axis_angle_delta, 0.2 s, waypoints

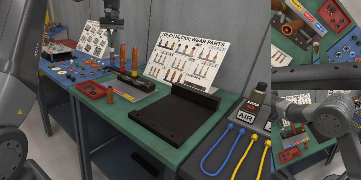R 653 237 222, 0 0 -100, -65 76 0, 15. Base. Camera 56 -346 390, 73 52 -45, 60 -80 5

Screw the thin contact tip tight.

position: 0.0 0.1 -0.1; rotation: 0.00 0.00 1.00 18.3
base: 0.1 0.0 0.0
